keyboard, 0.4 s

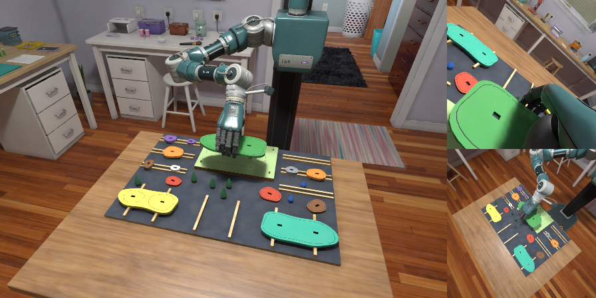R 36 542 732, -2 100 -7, -21 -8 -98, 96, tips 18 -25 117, 21 88 125, 4 87 125, -13 87 122, -28 111 98. Camera 667, 0 60 80, 100 0 0

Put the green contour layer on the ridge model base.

> d10 w43 x13
